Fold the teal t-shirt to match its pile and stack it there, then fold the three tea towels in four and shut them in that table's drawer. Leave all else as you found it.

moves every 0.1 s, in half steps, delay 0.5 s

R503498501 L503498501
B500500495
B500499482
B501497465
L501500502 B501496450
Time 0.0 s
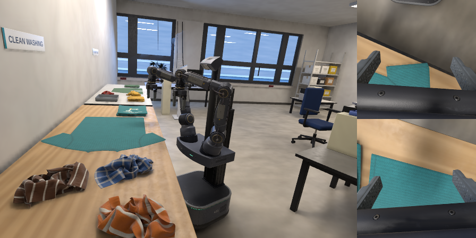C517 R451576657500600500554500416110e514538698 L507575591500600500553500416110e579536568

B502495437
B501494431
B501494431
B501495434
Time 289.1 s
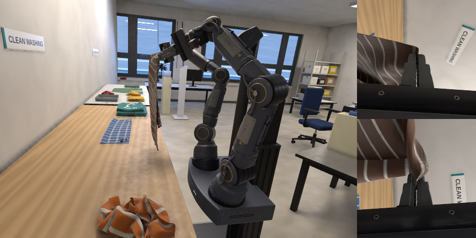C517 R464493536432529432467406492002e565513542 L479493460414547520450414490002e569513400

R436496486493492530500 L436498486499498506500
R438496488493492530500 L439498487499500506500
R439496487493492530500 L442498487499500506500
R439500487496494531500 L439496487500500507500
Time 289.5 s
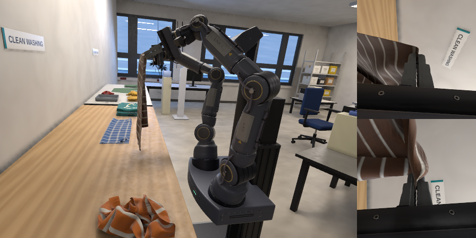C517 R451492533432511427488401496002e558513546 L466492458413545518453412491002e566511405

R439502487496494531500 L438496485500500507500
R439500487496494531500 L437496483500500507500
R440498488495494529500 L439496487498500508500
R442496487496494531500 L439496487
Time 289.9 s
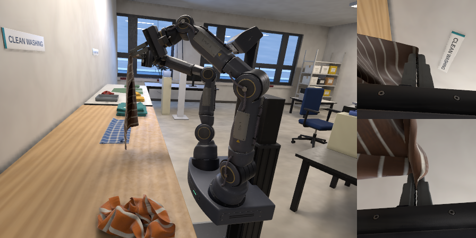C517 R437492530437493423509400501002e547513550 L452492455411543517455411491002e561510410

R444496486495494529500 L442496487499500506500
R455498489496494524500 L455500489499500506500
R471498492496496517500 L473500491
R491496496
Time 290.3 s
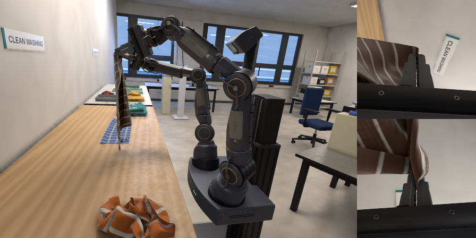C517 R423492528444478420531405505002e533516553 L438492452410539517459409492002e553511415

L500498496
hold
R503498498
hold
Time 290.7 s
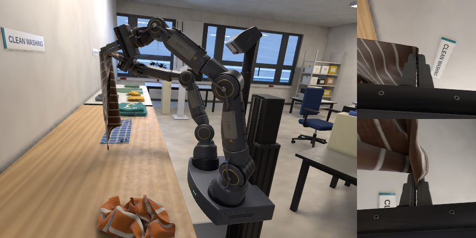C517 R412492526453466419547412509002e517521555 L427492450408536517462408493002e544512418

hold
R503496498 L506498498
hold
hold
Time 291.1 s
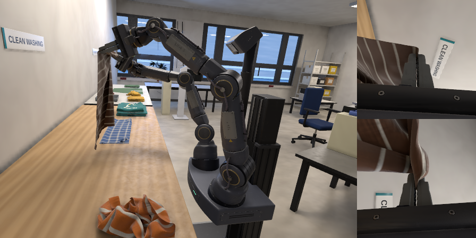C517 R411492525454464419549413510002e514523555 L426492449408536517463407493002e543512418

L503498498
R503498498
hold
hold
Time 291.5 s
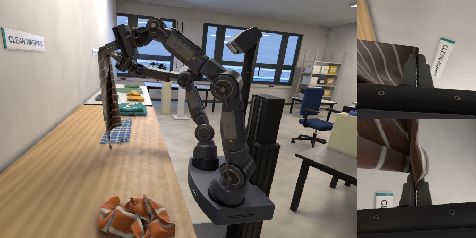C517 R411492525454465419549413510002e514523555 L426492450408536517463407493002e543512418

hold
hold
hold
hold
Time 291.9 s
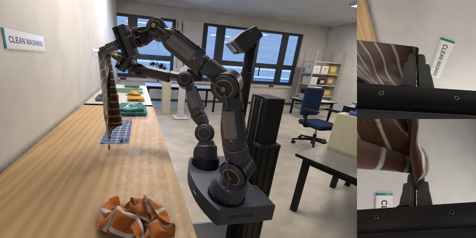C517 R411492525454465419549413510002e514523555 L426492450408536517463407493002e543512418

hold
hold
hold
hold
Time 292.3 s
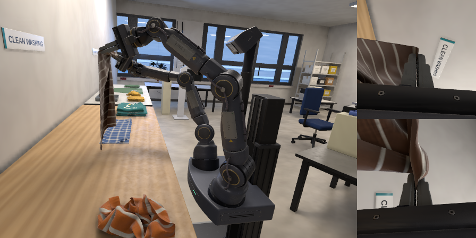C517 R411492525454465419549413510002e514523555 L426492450408536517463407493002e543512418

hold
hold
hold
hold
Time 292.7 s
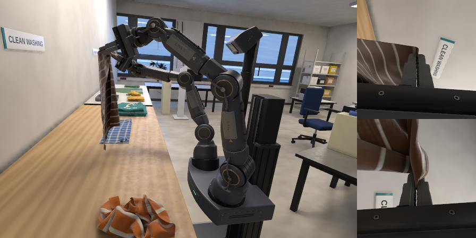C517 R411492525454465419549413510002e514523555 L426492450408536517463407493002e543512418

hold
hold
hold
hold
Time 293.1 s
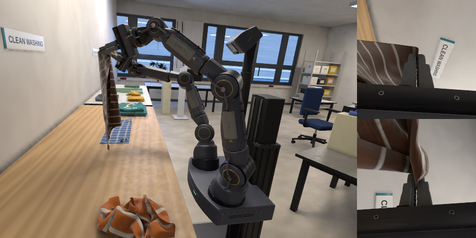C517 R411492525454465419549413510002e514523555 L426492450408536517463407493002e543512418

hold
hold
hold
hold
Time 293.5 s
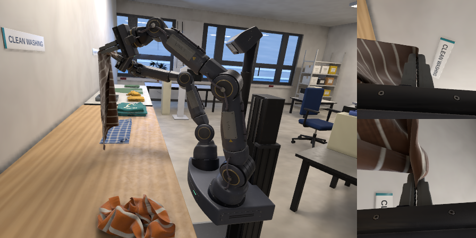C517 R411492525454465419549413510002e514523555 L426492450408536517463407493002e543512418

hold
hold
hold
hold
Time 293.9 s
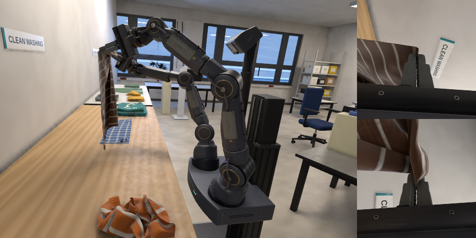C517 R411492525454465419549413510002e514523555 L426492450408536517463407493002e543512418

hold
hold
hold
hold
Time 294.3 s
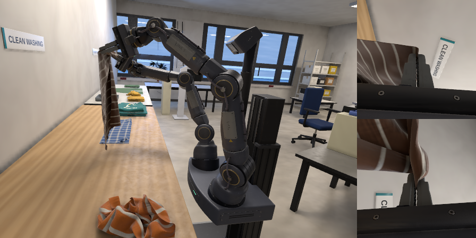C517 R411492525454465419549413510002e514523555 L426492450408536517463407493002e543512418

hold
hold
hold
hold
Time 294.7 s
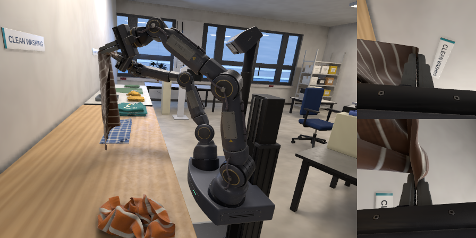C517 R411492525454465419549413510002e514523555 L426492450408536517463407493002e543512418

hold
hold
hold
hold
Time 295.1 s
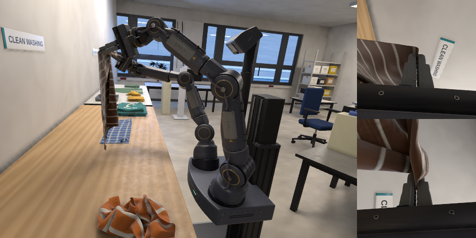C517 R411492525454465419549413510002e514523555 L426492450408536517463407493002e543512418

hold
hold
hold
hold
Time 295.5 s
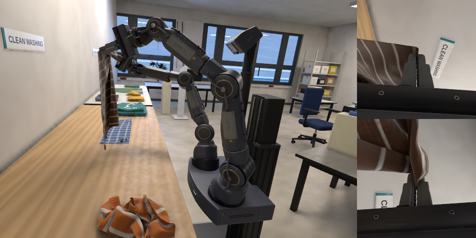C517 R411492525454465419549413510002e514523555 L426492450408536517463407493002e543512418

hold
R503498501
R502498503 L504498495
R502498506 L505498492
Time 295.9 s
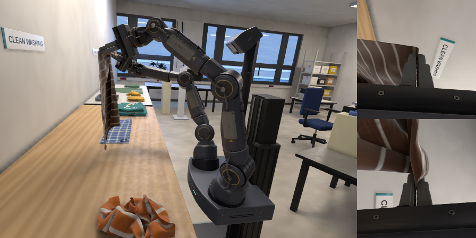C517 R411492525454465419549413510002e514523555 L426492450408536517463407493002e543512418

R502498506 L505498492
R502498506 L503498493
R502498506
hold
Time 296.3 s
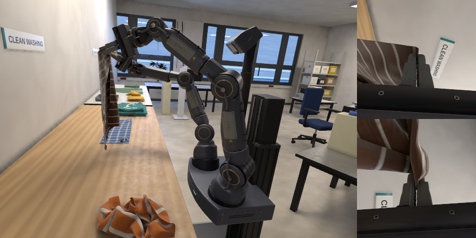C517 R411492526454465419549413510002e514523555 L426492449408536517463407493002e543512418

hold
L504498495
hold
hold
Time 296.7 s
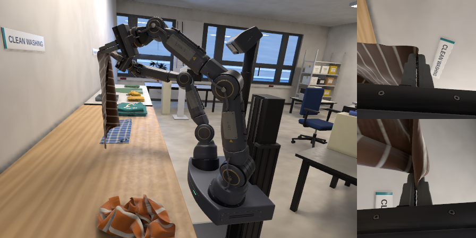C517 R411492527454465419549413510002e514523556 L426492449408536517463407493002e544512418

hold
hold
hold
hold
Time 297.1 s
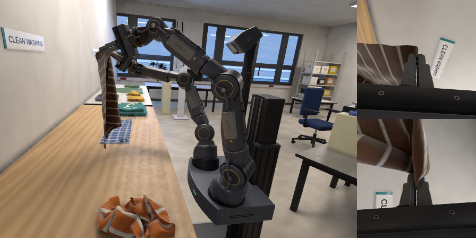C517 R411492527454465419549413510002e513523556 L426492449408536517463407493002e544512418

hold
hold
hold
hold
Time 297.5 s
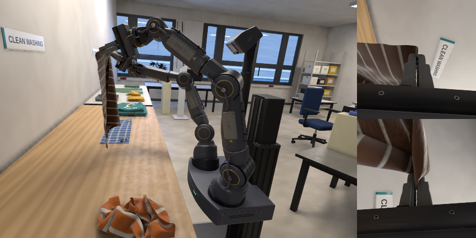C517 R411492527454465419549413510002e513523556 L426492449408536517463407493002e544512418

hold
hold
hold
hold
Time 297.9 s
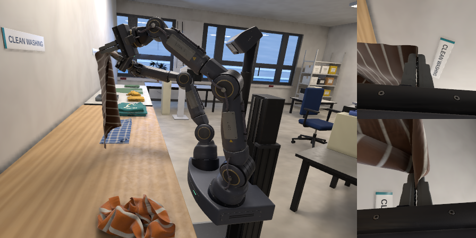C517 R411492527454465419549413510002e513523556 L426492449408536517463407493002e544512418

hold
R508500495503500493500 L510500489
R515500486505498485500 L517500482
R524498475505496475500 L529498475502498499500
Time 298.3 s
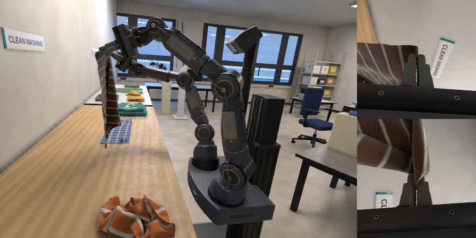C517 R411492527454465419549413510002e513523556 L426492449408536517463407493002e544512418

R530498469507494470500 L533496470501498497500
R534498469507494467500 L534496469501500497500
R536498467508494464500 L534498469501500497500
R537498469508494464500 L534498469501500497500
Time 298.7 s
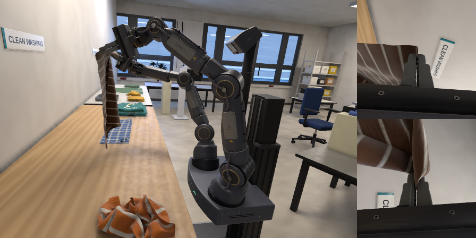C517 R412492526453467418546412509002e514523555 L427492448408536517463407493002e544512417

R539498468509494466500 L536498467500500496500
R536498467509494466500 L536498470501500494500
R537496469509494466500 L537500472
R537496472507494467500 L535500473501500497500
